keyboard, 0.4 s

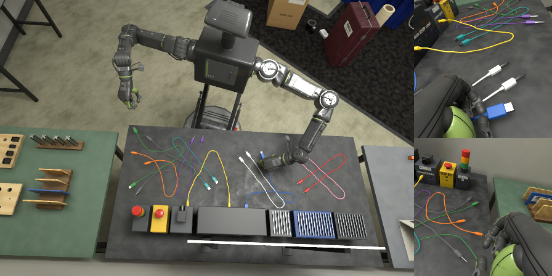R -288 1028 617, 35 93 -14, -35 -1 -94, 4, tips 17 33 106, 18 61 108, 6 44 74, -10 40 66, -21 39 59. L 379 1232 407, -16 93 33, 90 1 43, 0, tips 17 -37 106, 19 -52 108, 6 -44 66, -10 -40 59, -21 -40 54. Base. Camera 1258, 5 92 40, 100 -6 0

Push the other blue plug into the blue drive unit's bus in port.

R> w1 L> d18 r37 s20 q26 middle 0 -1 -3 little 0 -1 -1
